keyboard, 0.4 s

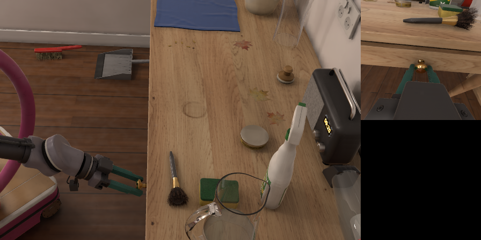R -44 969 708, 87 50 3, 3 0 -100, 34. Camera 1652, 5 70 71, 100 -7 0

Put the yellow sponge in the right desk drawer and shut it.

> a28 s1 x34
